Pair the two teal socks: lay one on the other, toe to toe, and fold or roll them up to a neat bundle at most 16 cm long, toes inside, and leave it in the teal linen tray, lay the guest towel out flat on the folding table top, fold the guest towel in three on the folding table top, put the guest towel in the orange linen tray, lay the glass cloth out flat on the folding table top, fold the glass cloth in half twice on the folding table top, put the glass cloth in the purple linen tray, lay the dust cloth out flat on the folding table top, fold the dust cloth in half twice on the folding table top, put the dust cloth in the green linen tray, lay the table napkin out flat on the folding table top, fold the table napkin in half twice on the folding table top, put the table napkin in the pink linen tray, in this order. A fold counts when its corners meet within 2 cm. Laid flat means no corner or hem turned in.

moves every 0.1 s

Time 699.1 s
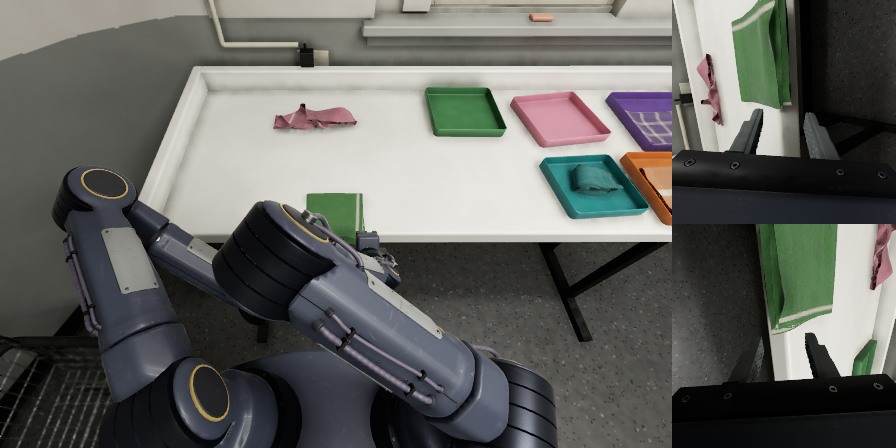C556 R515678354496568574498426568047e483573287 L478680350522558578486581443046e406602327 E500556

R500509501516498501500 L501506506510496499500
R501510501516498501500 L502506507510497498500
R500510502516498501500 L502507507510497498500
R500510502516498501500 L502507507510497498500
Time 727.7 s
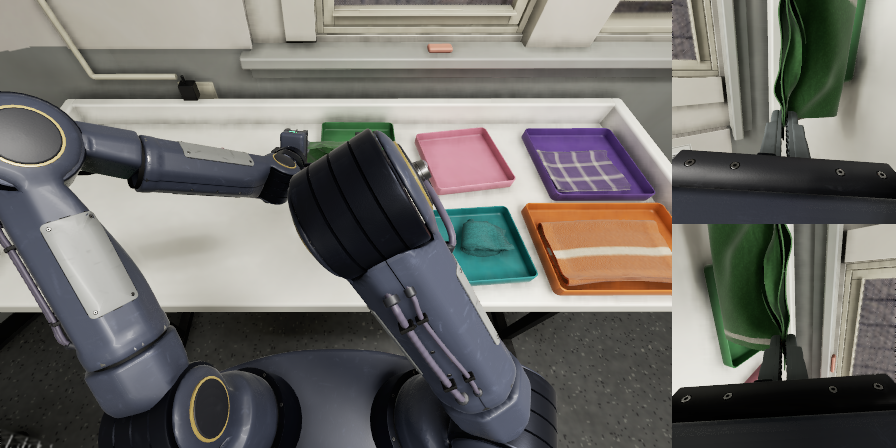C556 R513633395490544589496410543005e506552290 L480633395513547587493588453005e421559313 E500556

B521461500
B516469500
B513475500
B509483500
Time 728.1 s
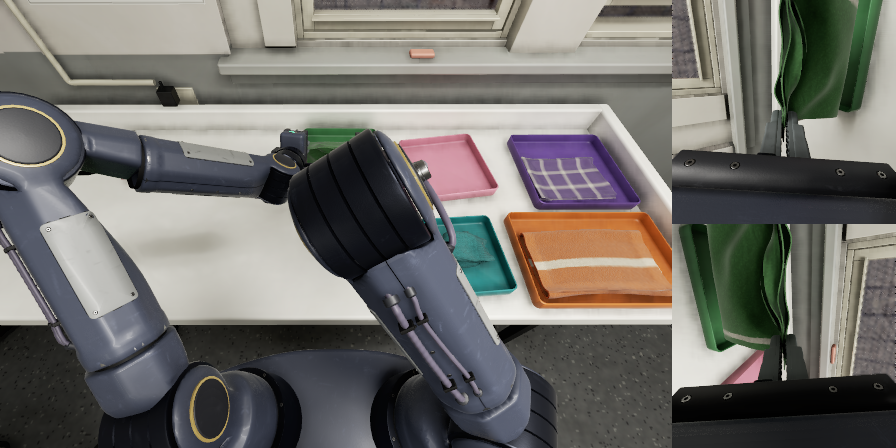C556 R513633395490544589496410543005e504552288 L480633395513547587493588453005e418559311 E500556

B505490500
hold
hold
hold
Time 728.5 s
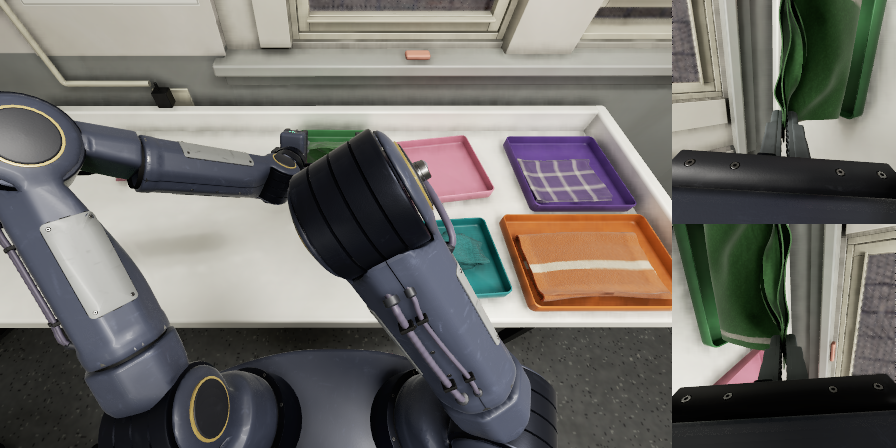C556 R513633395490544589496410543005e504552289 L480633395513547587493588453005e419559311 E500556

hold
hold
hold
hold
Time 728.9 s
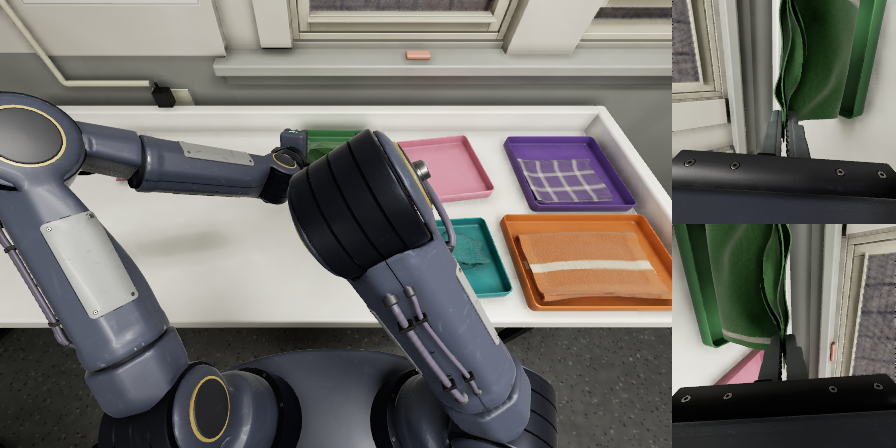C556 R513633395490544589496410543005e504552289 L480633396513547587494588453005e419559312 E500556

R501498506 L501498506e506498501
R502498515 L502497515501500500500e511498504
R503499524501500500500 L503498524e514501508
R503500530 L503500530501500500500e517503510
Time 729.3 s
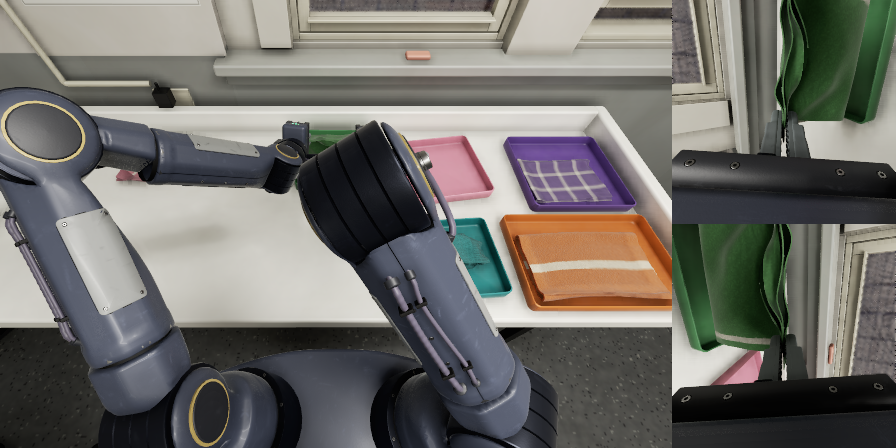C556 R513633401490543590496410543005e506553293 L481633402513547588494588454005e423559313 E500556

R503501532502500500500 L502501532501500500500e518505512
R503502532 L503502532502500500500e519506512
R503502532502500500500 L502502531e519508513
R502503530 L502502530502500500500e520508512
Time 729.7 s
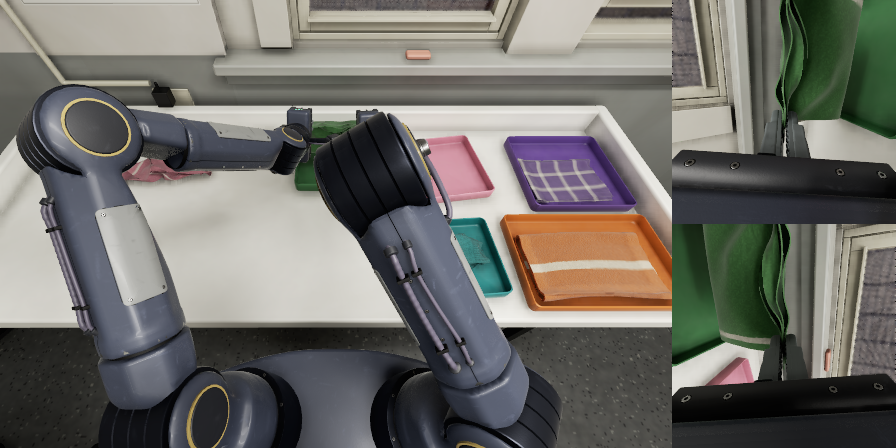C556 R514634415490541591496409541005e508558303 L482634415513545588494589456005e430561318 E500556

R502503529501500500500 L501502530
R502504530502500500500 L502504529501500500500e518512514
R502505531 L502505530502500500500e519514514
R501505532502500501500 L502505531
